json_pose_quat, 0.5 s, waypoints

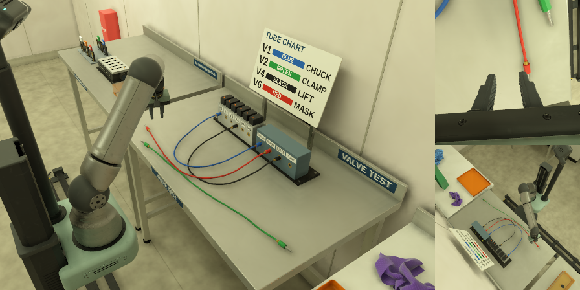R 453 419 102, 8 25 -97, -96 28 0, 32. Base. Camera -93 -887 907, 45 69 -57, 83 -55 0
{"arm": {"position": [0.453, 0.419, 0.102], "rotation": [0.105, -0.594, 0.794, 0.078], "gripper": 0.032}, "base": [0.000, 0.000, 0.000]}

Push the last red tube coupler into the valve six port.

{"arm": {"position": [0.427, 0.471, 0.066], "rotation": [0.095, -0.660, 0.740, 0.087]}}
